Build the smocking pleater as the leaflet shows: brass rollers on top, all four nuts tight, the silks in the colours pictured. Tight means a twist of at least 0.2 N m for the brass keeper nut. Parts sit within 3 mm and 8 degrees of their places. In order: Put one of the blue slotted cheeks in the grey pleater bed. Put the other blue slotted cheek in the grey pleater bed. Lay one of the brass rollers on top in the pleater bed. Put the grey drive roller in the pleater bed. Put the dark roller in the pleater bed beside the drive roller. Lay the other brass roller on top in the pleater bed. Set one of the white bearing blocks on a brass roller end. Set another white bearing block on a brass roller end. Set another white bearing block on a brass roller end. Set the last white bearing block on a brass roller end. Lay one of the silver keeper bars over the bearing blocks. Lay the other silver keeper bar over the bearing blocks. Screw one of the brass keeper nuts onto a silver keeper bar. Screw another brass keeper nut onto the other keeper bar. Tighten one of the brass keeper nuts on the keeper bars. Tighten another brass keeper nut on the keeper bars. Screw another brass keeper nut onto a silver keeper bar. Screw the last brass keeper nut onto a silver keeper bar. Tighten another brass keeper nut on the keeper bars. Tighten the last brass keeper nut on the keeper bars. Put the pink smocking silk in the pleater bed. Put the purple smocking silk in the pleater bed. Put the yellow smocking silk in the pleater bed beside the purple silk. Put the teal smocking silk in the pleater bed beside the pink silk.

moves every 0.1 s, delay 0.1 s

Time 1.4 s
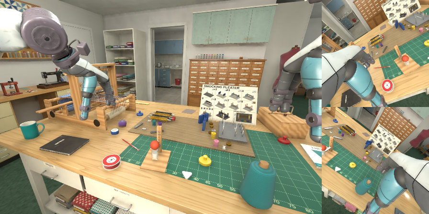C519 R568526318500600500527500596119t521487652i530630654m506630655e627457198 L446540369500600500473500404119t521513652i530370654m506370654e347495274 E516519

hold
E497509
E490533
E479567
E468602
E460627
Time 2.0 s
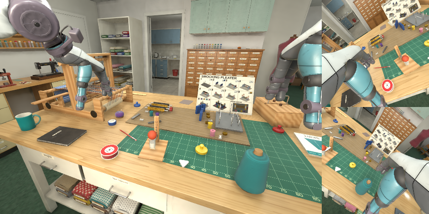C524 R565524321500600500524500597119t521487652i530630654m506630655e628455202 L442537368500600500476500403119t521513652i530370654m506370654e346493270 E514525

E457636
E459629
E467606
E478570
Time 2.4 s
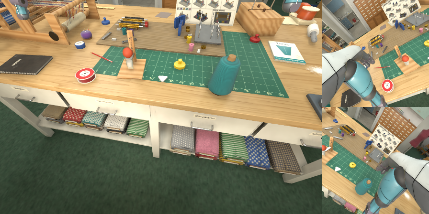C551 R551515334500600500510500600119t521487652i530630654m506630655e630446226 L422528363500600500490500401119t521513652i530370654m506370654e341483252 E506551

hold
hold
hold
hold
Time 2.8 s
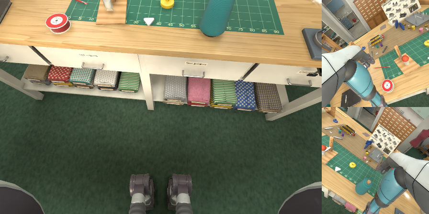C568 R541510344500600500500500600119t521487652i530630654m506630655e630441244 L410523361500600500500500400119t521513652i530370654m506370654e340479242 E500568

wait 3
R500496500e499496498 L500496500e501493498
R500489499e498489496 L500489499e504482495
R500480498501500500500e497481494 L500479499501500500500e505471493
R500473498e497476494 L500473498e506466493
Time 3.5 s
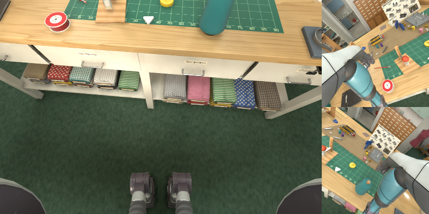C568 R541509344500600500500500600119t521487652i530630654m506630655e630441243 L410522361500600500500500400119t521513652i530370654m506370654e341477241 E500569

R500469499e496473494 L500469498e507464493
R500473500e496474495 L500473499e506466495
R500477500e497475495 L500477501e505469496
R500479500e497476496 L500480501e504471496
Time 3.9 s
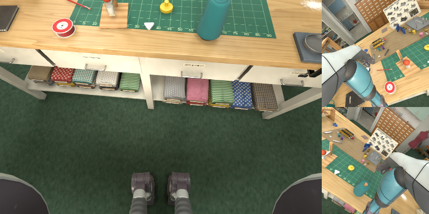C568 R540507346500600501500499600119t521487652i530630654m506630655e628440244 L410520363500600501500501400119t521513652i530370654m506370654e343472242 E500569

R500479500e497476496 L500479500e504472496
R500479499e497475496 L500478499501500500500e504472495
R500479499e497474496 L500479499e504470496
R500480500e496473497 L500480500500500500500e505468497
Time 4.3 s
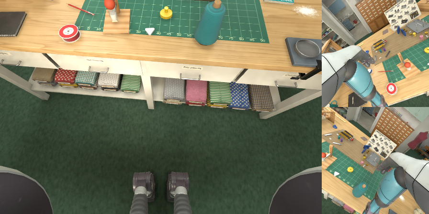C568 R541508349500600501500499600119t521487652i530630654m506630655e627440245 L410521366500600501500501400119t521513652i530370654m506370654e345470243 E500569

R500485502e495473499 L500486502e506468499
R500495503e495479502 L500495503499500500500e505476501
R500502503499500500500 L500503503e502488502
hold
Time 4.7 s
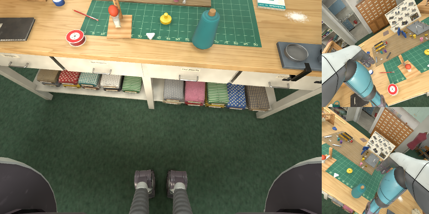C568 R540512354500600501500499600119t521487652i530630654m506630655e625440250 L410525371500600501500501400119t521513652i530370654m506370654e347468247 E500569

R500500501
hold
L500497498
hold
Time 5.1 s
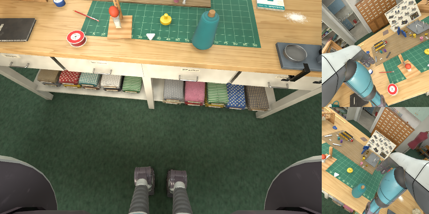C568 R540514355500600500500500600119t521487652i530630654m506630655e625440250 L410528372500600500500500400119t521513652i530370654m506370654e348469248 E500569

B505501499
B513503498
B524505497
B534506496
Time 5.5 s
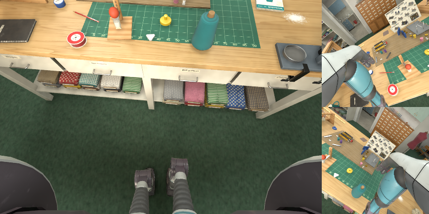C568 R540514355500600500500500600119t521487652i530630654m506630655e625440252 L410527372500600501500501400119t521513652i530370654m506370654e347469249 E500569

B544508495
B552510494
B559511493
B564512493
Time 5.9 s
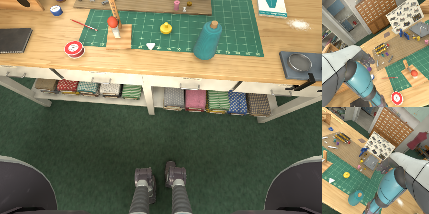C568 R540514355500600500500500600119t521487652i530630654m506630655e625440251 L410527372500600500500500400119t521513652i530370654m506370654e347469248 E500569

B568513492
B571513492
B573513491
B573513492
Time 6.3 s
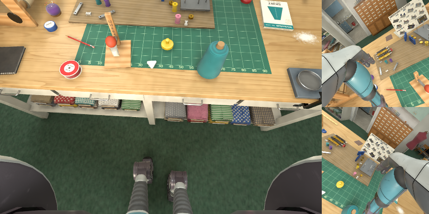C568 R540514355500600500500500600119t521487652i530630654m506630655e625440251 L410527372500600500500500400119t521513652i530370654m506370654e348469248 E500569

B571513491
B568513492
B563512492
B557511494
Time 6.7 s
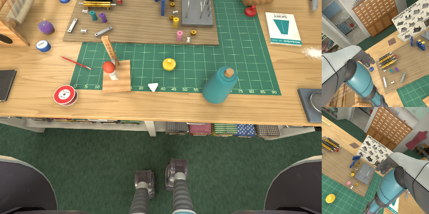C568 R540514355500600500500500600119t521487652i530630654m506630655e624440253 L410527372500600500500500400119t521513652i530370654m506370654e347469251 E500569

B550509494
B542508495
B533506496
B523504497
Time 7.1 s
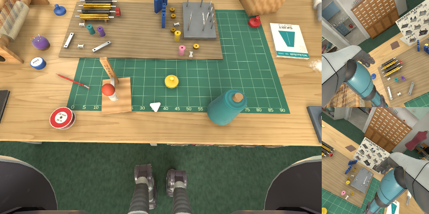C569 R540514355500600500500500600119t521487652i530630654m506630655e625440250 L410528372500600500500500400119t521513652i530370654m506370654e348469247 E500569

B513502499
hold
hold
hold
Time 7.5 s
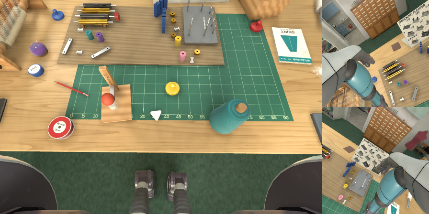C569 R540514355500600500500500600119t521487652i530630654m506630655e625440250 L410528372500600500500500400119t521513652i530370654m506370654e348469247 E500569

hold
hold
hold
hold
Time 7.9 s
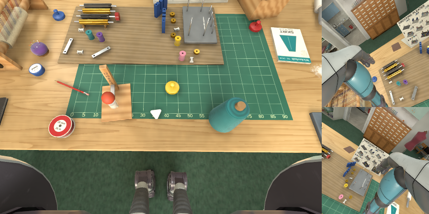C568 R540514355500600500500500600119t521487652i530630654m506630655e625440251 L410527372500600500500500400119t521513652i530370654m506370654e347469248 E500569

hold
hold
L500499499
E500498
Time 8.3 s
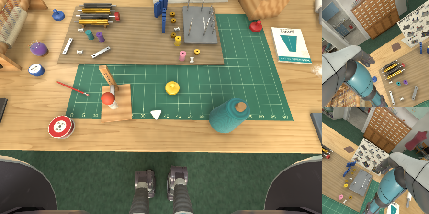C568 R540514355500600500500500600119t521487652i530630654m506630655e625440251 L410527372500600500500500400119t521513652i530370654m506370654e347469248 E500569

E500481
E500452
E500421
E500403
